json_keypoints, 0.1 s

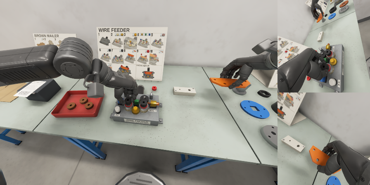R 544 -323 120, 0 9 -100, 100 5 0, 47, tips 15 16 124, 21 78 125, 4 77 125, -13 77 122, -27 74 109. L 404 92 99, 0 0 -100, -58 82 0, 11, tips 13 -28 124, 17 -62 126, 7 -45 62, -10 -43 56, -22 -42 51. Base. Head 8 35. Camera 168 10 393, 69 11 -71, 14 -99 -3
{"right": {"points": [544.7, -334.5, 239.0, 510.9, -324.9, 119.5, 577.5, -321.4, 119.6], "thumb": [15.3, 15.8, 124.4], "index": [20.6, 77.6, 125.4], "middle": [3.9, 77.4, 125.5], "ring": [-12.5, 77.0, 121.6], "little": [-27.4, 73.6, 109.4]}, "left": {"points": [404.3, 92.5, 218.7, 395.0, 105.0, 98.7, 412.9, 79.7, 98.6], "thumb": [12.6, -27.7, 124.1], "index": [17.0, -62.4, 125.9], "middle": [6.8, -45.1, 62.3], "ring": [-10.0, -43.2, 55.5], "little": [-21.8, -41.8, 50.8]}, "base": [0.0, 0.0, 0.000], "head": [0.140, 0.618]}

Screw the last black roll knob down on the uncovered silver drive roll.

{"right": {"points": [545.9, -333.9, 238.9, 519.4, -323.9, 119.5, 571.0, -321.2, 119.5], "thumb": [16.0, 36.8, 120.4], "index": [21.2, 66.6, 124.2], "middle": [4.2, 70.5, 124.2], "ring": [-12.3, 74.4, 121.2], "little": [-27.3, 73.5, 109.3]}, "left": {"points": [405.6, 93.0, 217.9, 402.6, 102.8, 97.9, 408.4, 83.6, 97.9], "thumb": [18.7, -42.7, 120.1], "index": [18.1, -47.3, 121.0], "middle": [6.8, -44.6, 62.6], "ring": [-10.3, -42.7, 55.6], "little": [-21.1, -40.9, 51.5]}}
